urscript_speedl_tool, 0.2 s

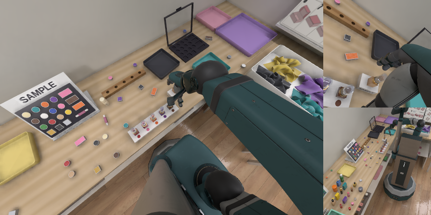R 57 427 233, 3 100 -9, -34 9 94, 96, tips 15 -12 123, 21 105 124, 4 106 125. Base. Head 52 69. Camera 606, 0 93 36, 100 0 0

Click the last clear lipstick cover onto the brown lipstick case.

speedl(in_tool([-0.079, 0.000, -0.088, 0.14, 0.00, 0.19]), a=5)
rq_move(0)
set_thumb([0.000, 0.000, 0.000])
set_index([0.000, 0.000, 0.000])
set_middle([0.000, 0.000, 0.000])
set_base([0.000, 0.000, 0.00])
set_head([0.00, 0.00])
